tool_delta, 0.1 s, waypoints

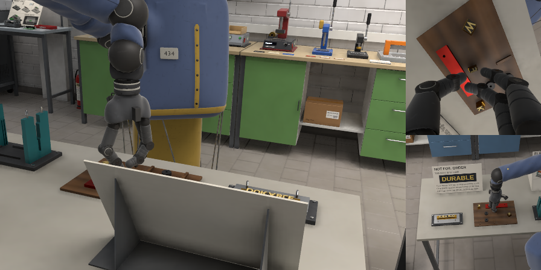R -163 411 897, 1 100 0, 79 0 62, 12, tips 0 -26 176, 15 24 178, -15 -7 164. Base. Camera 1358, 2 35 94, 100 -4 0

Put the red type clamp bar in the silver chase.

R501500506500500500501t500500500i500499501m500500501 B500500500
